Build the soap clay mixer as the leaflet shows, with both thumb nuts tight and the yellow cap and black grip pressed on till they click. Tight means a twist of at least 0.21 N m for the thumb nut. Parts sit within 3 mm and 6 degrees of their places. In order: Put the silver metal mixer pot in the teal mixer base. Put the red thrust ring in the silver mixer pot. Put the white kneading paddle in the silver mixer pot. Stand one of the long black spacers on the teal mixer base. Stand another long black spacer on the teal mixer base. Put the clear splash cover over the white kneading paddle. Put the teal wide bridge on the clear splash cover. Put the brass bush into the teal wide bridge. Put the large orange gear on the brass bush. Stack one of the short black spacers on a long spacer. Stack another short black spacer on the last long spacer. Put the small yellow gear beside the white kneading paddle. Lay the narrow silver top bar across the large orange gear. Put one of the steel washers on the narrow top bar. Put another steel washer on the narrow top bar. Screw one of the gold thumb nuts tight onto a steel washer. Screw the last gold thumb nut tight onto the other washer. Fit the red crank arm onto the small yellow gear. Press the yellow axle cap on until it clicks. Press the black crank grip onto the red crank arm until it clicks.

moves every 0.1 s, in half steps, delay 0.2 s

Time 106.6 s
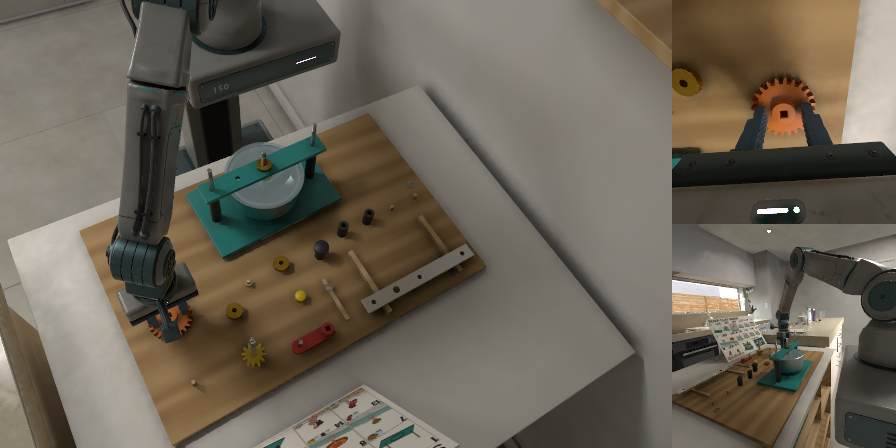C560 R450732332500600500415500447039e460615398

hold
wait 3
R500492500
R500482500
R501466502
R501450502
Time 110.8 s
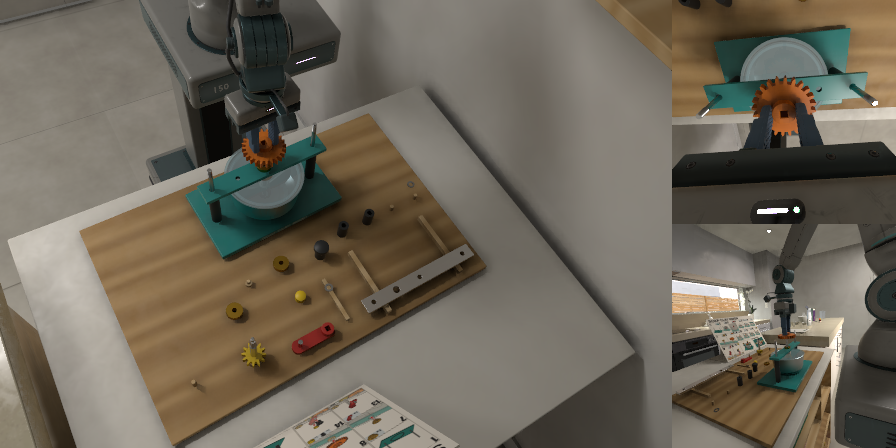C560 R487690397501600500417501444027e470569457

R500508500
R500510500
R500510500
R500508500
R500508500
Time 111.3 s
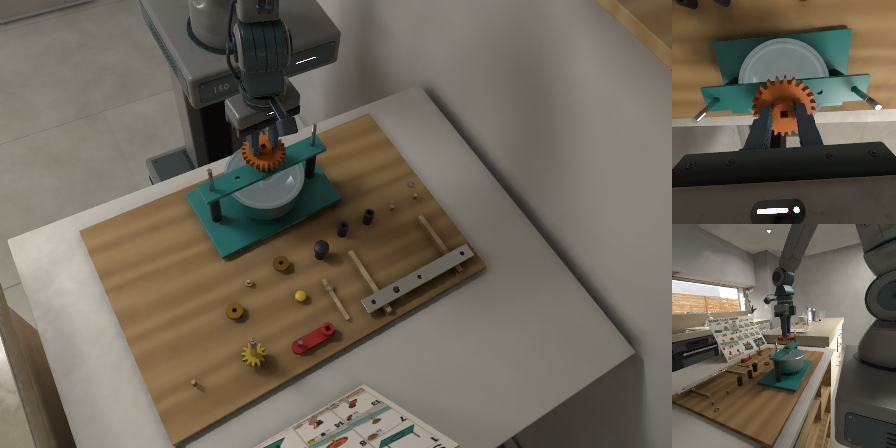C560 R487693397501600500417501444027e470570455

R500510500
R500510500
R500508500
R500508500
R500510500
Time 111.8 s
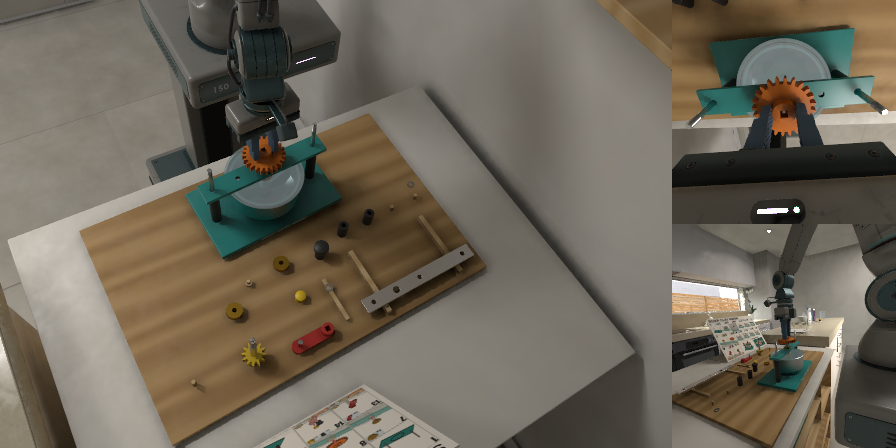C560 R487696397501600500417501444027e471571453

R500510500
R500508500
R500508500
R500510500
R500510500
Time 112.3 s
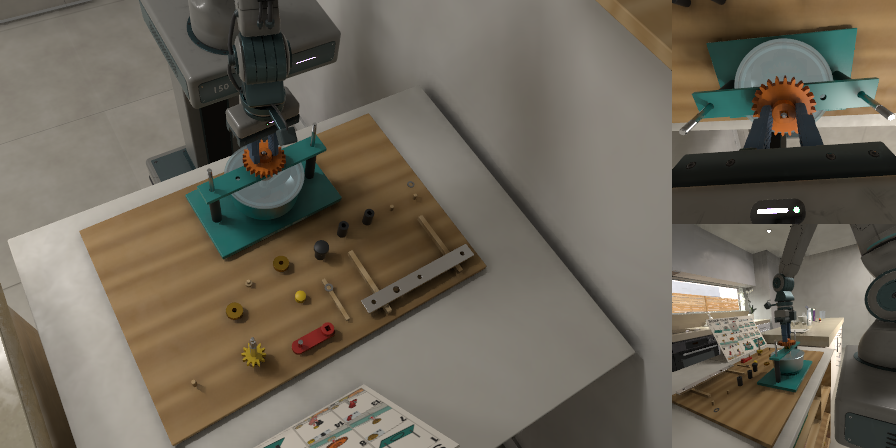C560 R487698397501600500417501444027e472571451

R500508500
R500508500
R500508500
hold
R500500500
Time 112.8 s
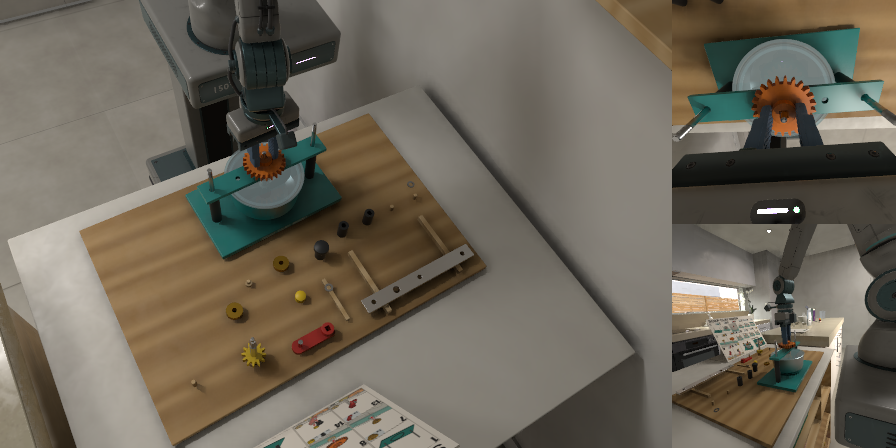C560 R487701397501600500417501444027e473572449

hold
hold
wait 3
R500500500500500500514
R500500500500500500511
hold
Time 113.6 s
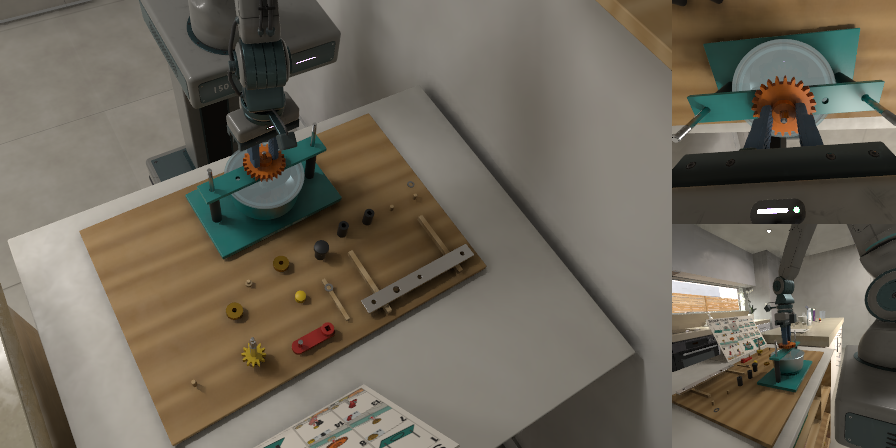C560 R487701397501600500417501444027e473572449

hold
hold
hold
R500492500
R500482500
R498464501
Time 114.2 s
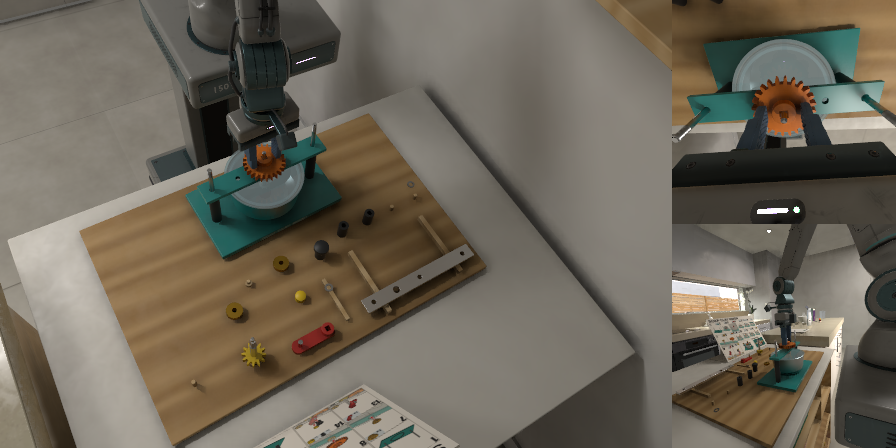C560 R487701397501600500417501444038e473572449

R503450501
R524444496
R548450492500500500503
R576472487
R593494483500500500494
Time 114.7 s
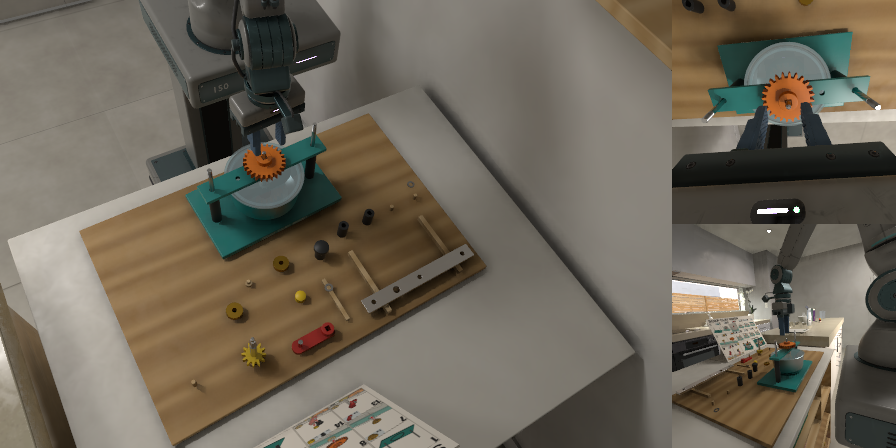C560 R490689397501600500417501444038e470570456

R600504481
R601506482
R600504483
R598506484
R595516484500498500500
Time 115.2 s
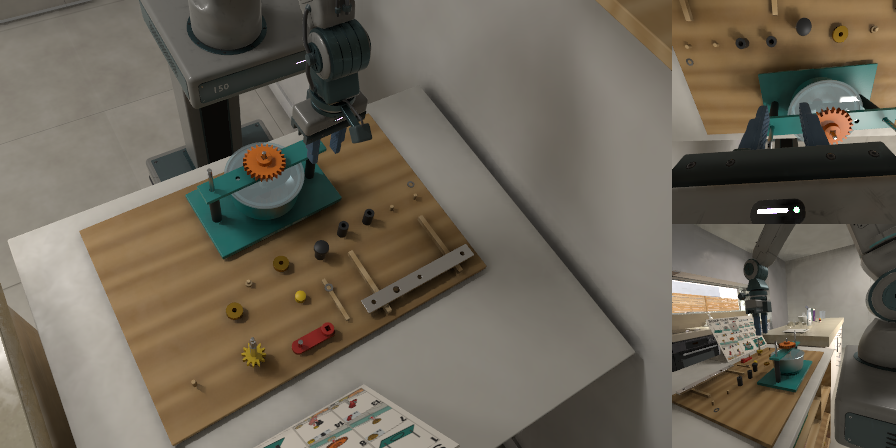C560 R515688392500600500417500444035e479572451

R589532486500498500503
R568558490
R544580494499500498494
R519594497
R503600498
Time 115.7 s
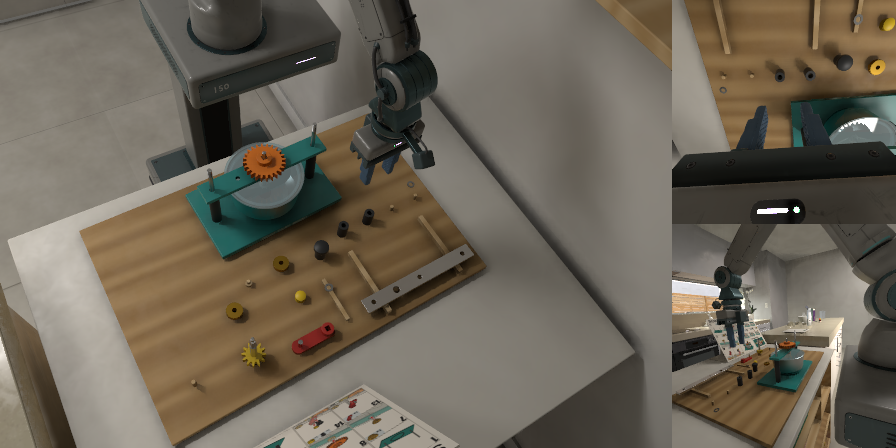C560 R538697389500600500418500443038e493581441

R497598499
R500592500
R500576500
R499560498
R498540501
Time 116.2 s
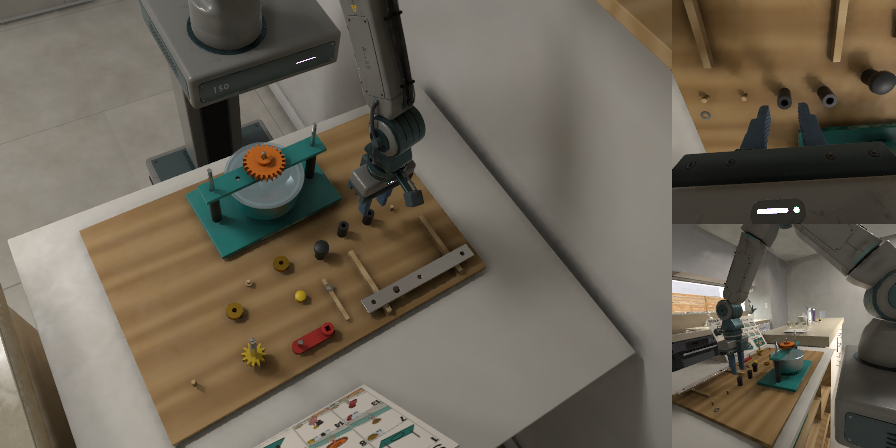C560 R539723388500600500418500443032e504593429

R500524500
R500510500
hold
hold
R500500500500500500468
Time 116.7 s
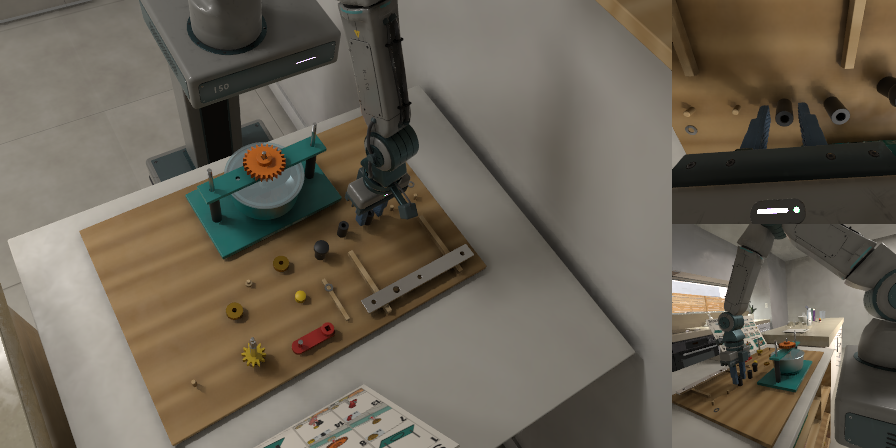C560 R539731388501600500418500443032e507599425

hold
hold
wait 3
R498492501
R498480501
R500460500
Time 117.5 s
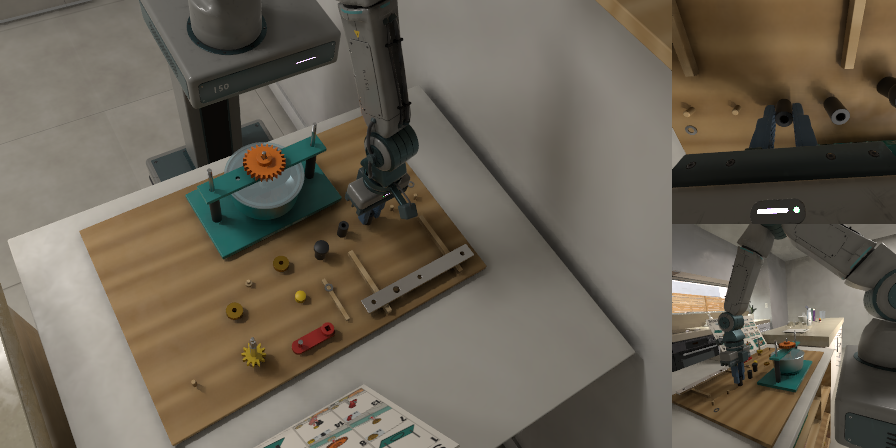C560 R539731388501600500418500443019e507599425

R500444500
R499424503
R499408503
R498398501
R499396498
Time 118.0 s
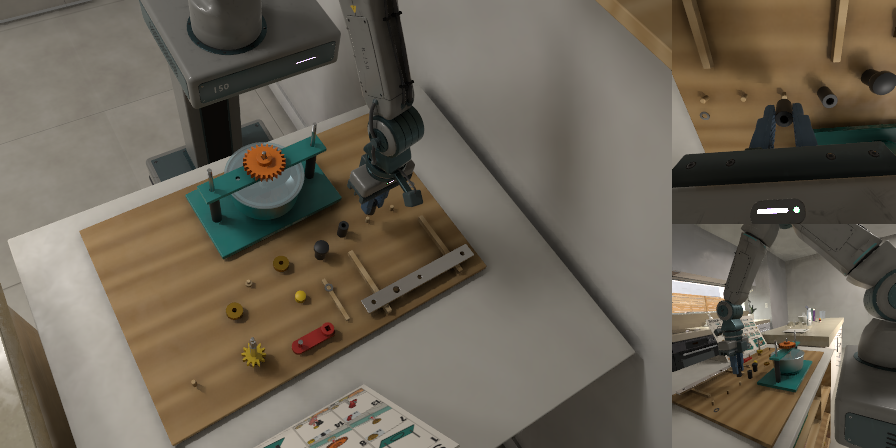C560 R539719388501600500418500443019e503592431

R493396504
R485400513
R463412527
R445428540
R431454551
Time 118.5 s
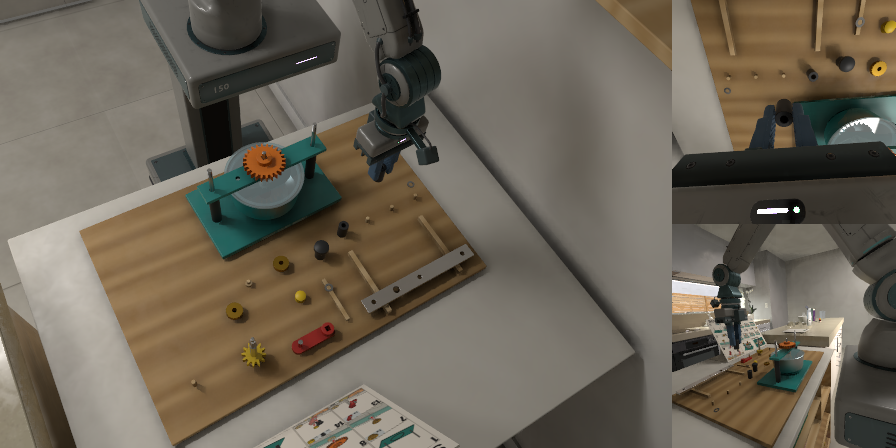C560 R537691390501600500418500443019e492579443

R422476563
R420492564
R422498560
R438508547
R454518536
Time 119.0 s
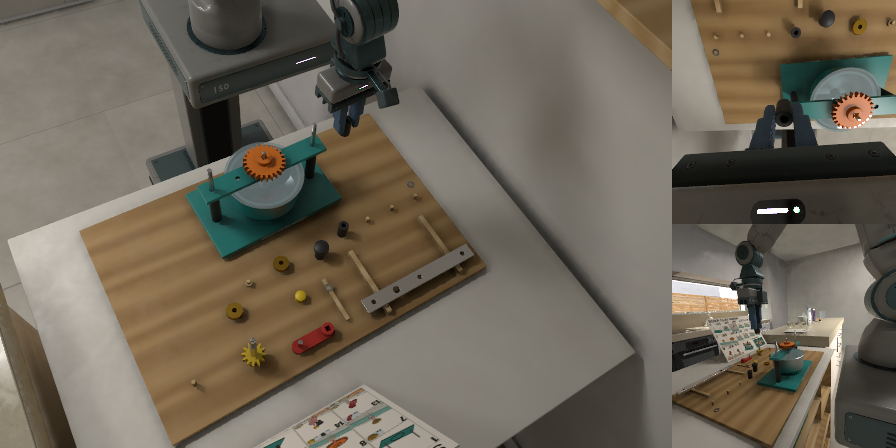C560 R519680404501600499418500443019e476569461

R476522518
R490520507
R498512501
hold
hold
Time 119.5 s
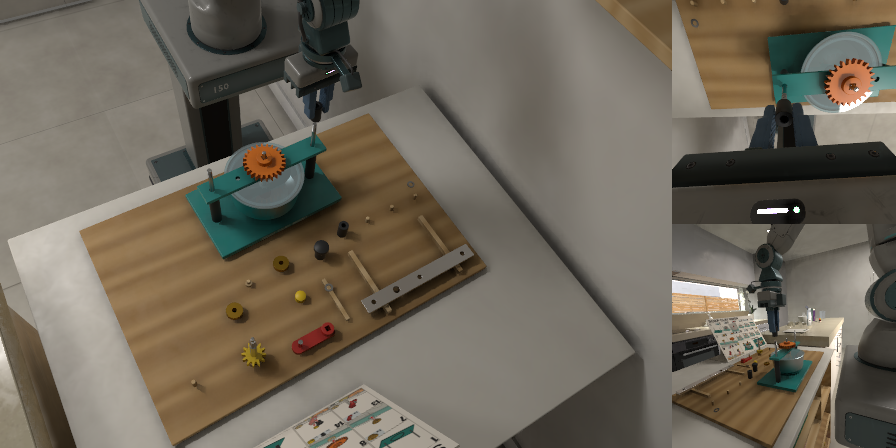C560 R508684412501600500418500443019e471567467

hold
R502502499
R502504499
R502506499
R502510499
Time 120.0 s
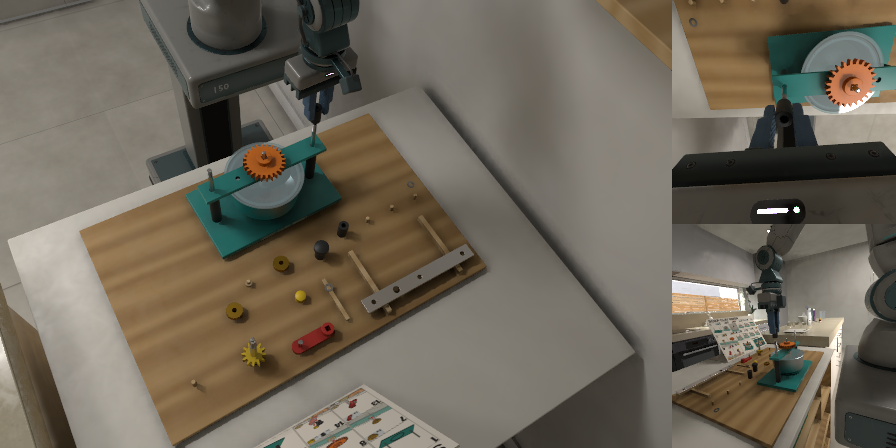C560 R508684412501600500418500443019e471567467

R499512498
R499510498
R500510500
R500512500
R500512500
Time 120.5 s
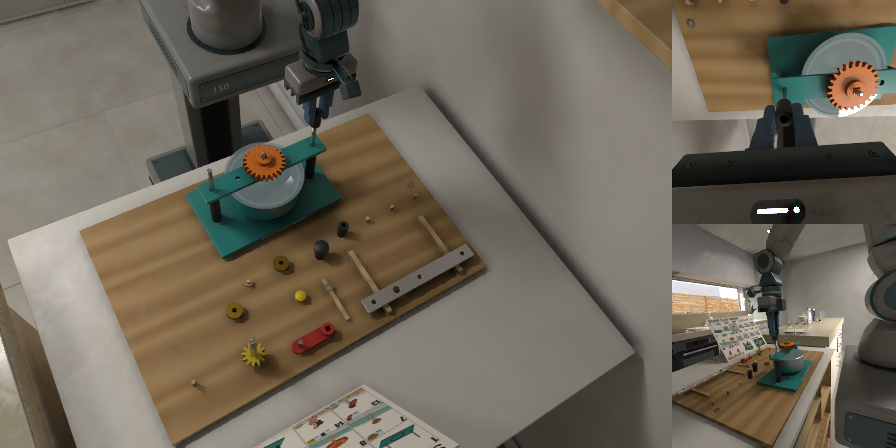C560 R509687412501600500418500443019e472568465

R498510501
R498510501
R500510500
R500510500
R500512500
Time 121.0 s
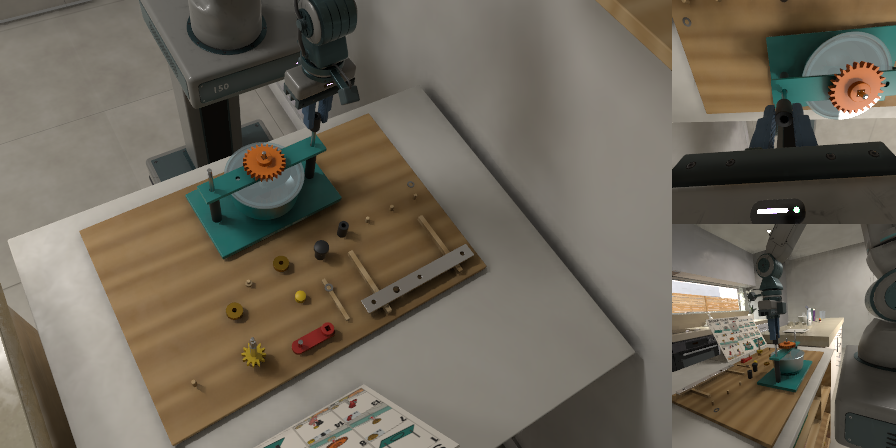C560 R508690412501600500418500443019e474568463

R500512500
R500510500
R500510500
R500510500
R500512500
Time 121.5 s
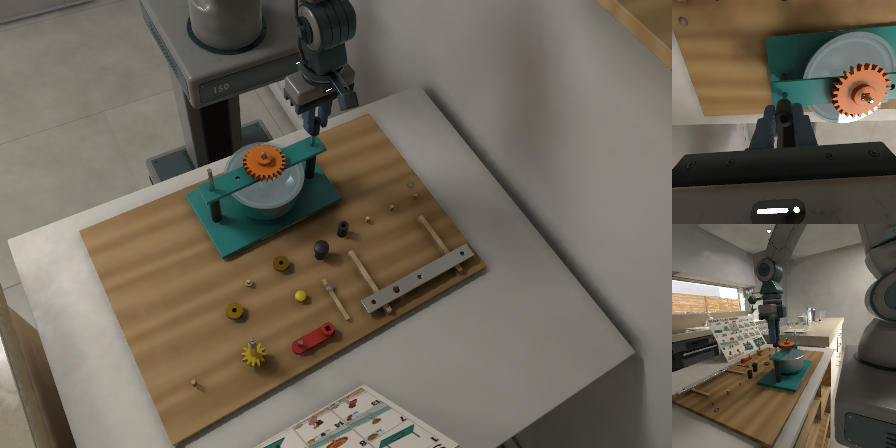C560 R509693412501600500418500443019e475569461

R500512500
R500510500
R500510500
R500510500
R500510500
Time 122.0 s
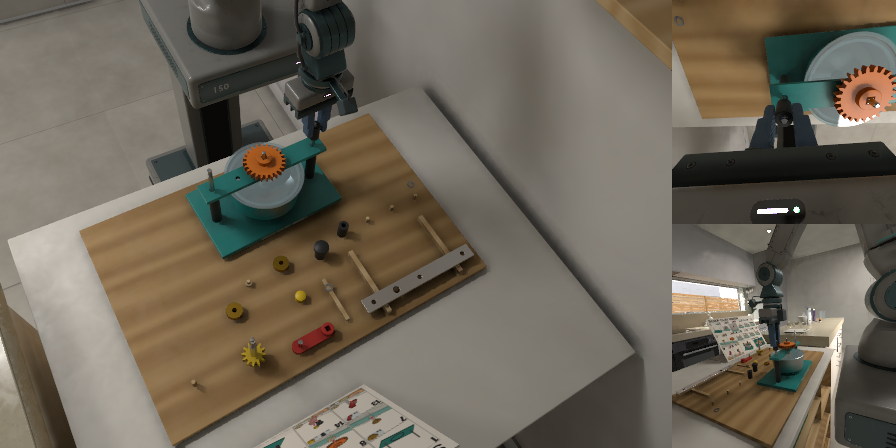C560 R509696412501600500418500443019e477570459

R500510500
R498512501
R498512501
R500510500
R502510499
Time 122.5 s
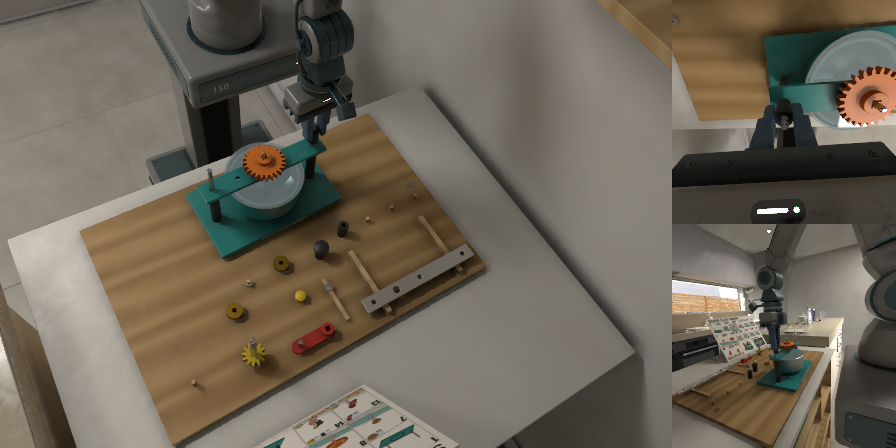C560 R508699412501600500418500443019e478571456

R500510500
R500510500
R500508500
R500506500
hold
